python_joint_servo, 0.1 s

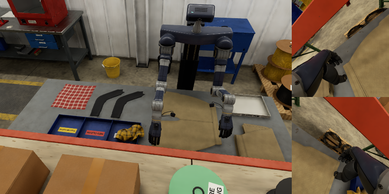R joints 4 55 -4 49 4 -67 -1, 715 -213 86, -1 0 -100, 100 0 -1, 42, tips 15 18 124, 21 75 125, 4 76 125, -12 78 122, -28 79 109. L joints 3 35 -1 84 2 -82 -1, 604 207 91, -1 0 -100, -100 0 1, 43, tips 15 -18 125, 21 -76 126, 4 -76 125, -12 -77 122, -28 -79 109. Torso joints 594. Base. Camera 1429 -170 1183, -71 -11 -70, -14 99 -2
right.servo_j([0.066, 0.956, -0.075, 0.860, 0.069, -1.174, -0.009])
right.gripper.move(0.042)
right.move_thumb(0.015, 0.018, 0.124)
right.move_index(0.021, 0.075, 0.125)
right.move_middle(0.004, 0.076, 0.125)
right.move_ring(-0.012, 0.078, 0.122)
right.move_little(-0.028, 0.079, 0.109)
left.servo_j([0.045, 0.614, -0.022, 1.466, 0.029, -1.437, -0.019])
left.gripper.move(0.043)
left.move_thumb(0.015, -0.018, 0.125)
left.move_index(0.021, -0.076, 0.126)
left.move_middle(0.004, -0.076, 0.125)
left.move_ring(-0.012, -0.077, 0.122)
left.move_little(-0.028, -0.079, 0.109)
torso.move(0.594)
base.move(0.000, 0.000, 0.000)

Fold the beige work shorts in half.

right.servo_j([0.061, 0.968, -0.074, 0.754, 0.069, -1.073, -0.011])
right.gripper.move(0.026)
right.move_thumb(0.016, 0.032, 0.122)
right.move_index(0.021, 0.066, 0.124)
right.move_middle(0.004, 0.071, 0.125)
right.move_ring(-0.012, 0.076, 0.122)
right.move_little(-0.027, 0.077, 0.110)
left.servo_j([0.042, 0.593, -0.023, 1.390, 0.026, -1.335, -0.016])
left.gripper.move(0.028)
left.move_thumb(0.016, -0.030, 0.123)
left.move_index(0.021, -0.068, 0.125)
left.move_middle(0.004, -0.071, 0.124)
left.move_ring(-0.012, -0.076, 0.122)
left.move_little(-0.027, -0.077, 0.110)
